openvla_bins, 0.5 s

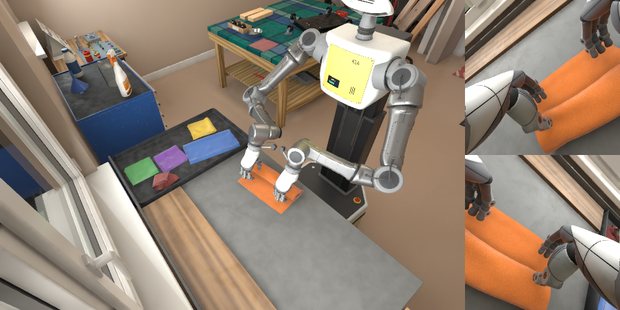R 111 86 1317, 29 50 82, -68 71 -19, 42, tips 14 22 134, 25 80 135, 7 80 135, -11 80 131. L 239 164 1228, 30 50 82, 68 -71 19, 43, tips 14 -21 134, 25 -80 136, 6 -80 135, -11 -80 132. Base. Camera 1061, -7 -69 -72

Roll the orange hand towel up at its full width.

125 129 125 104 112 146 104 128 128 128 128 128 128 128 128 128 128 128 128 125 129 126 104 111 147 103 128 127 128 128 129 128 128 128 128 128 128 128 128 128 128
